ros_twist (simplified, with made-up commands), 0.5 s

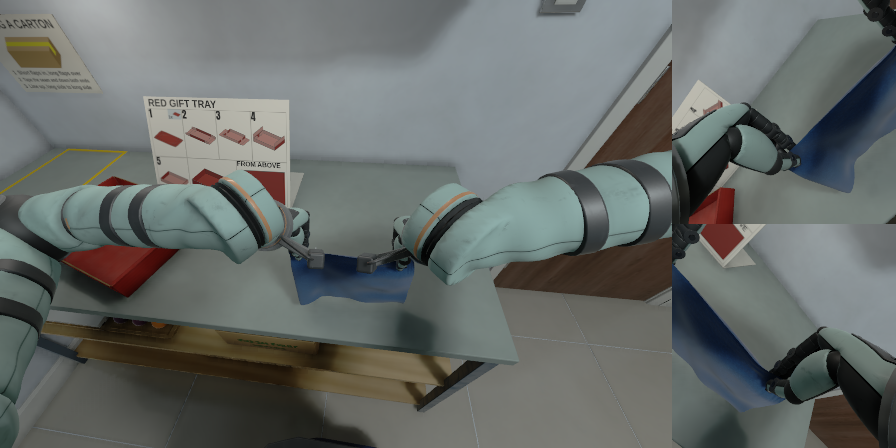R 439 -50 956, 0 0 -100, 100 7 0, 0, tips 13 27 104, 18 38 104, 5 41 105. L 437 118 958, 0 0 -100, -100 7 0, 0, tips 12 -30 105, 18 -42 105, 2 -42 105. Base. Head 8 36. Camera 179 12 1312, 67 11 -73, 14 -99 -3

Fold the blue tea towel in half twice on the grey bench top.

right_twist: {linear: {x: 0.015, y: 0.000, z: -0.015}, angular: {x: 0.00, y: 0.00, z: 0.00}}
right_gripper: {position: 0.000}
right_thumb: {thumb_x: 0.000, thumb_y: 0.000, thumb_z: 0.000}
right_index: {index_x: 0.000, index_y: 0.000, index_z: 0.000}
right_middle: {middle_x: 0.000, middle_y: 0.000, middle_z: 0.000}
left_twist: {linear: {x: 0.014, y: -0.001, z: -0.016}, angular: {x: 0.00, y: 0.00, z: 0.00}}
left_gripper: {position: 0.000}
left_thumb: {thumb_x: 0.000, thumb_y: 0.000, thumb_z: 0.000}
left_index: {index_x: 0.000, index_y: 0.000, index_z: 0.000}
left_middle: {middle_x: 0.000, middle_y: 0.000, middle_z: 0.000}
cmd_vel: {linear: {x: 0.000, y: 0.000}, angular: {z: 0.000}}
head: {pan: 0.00, tilt: 0.00}
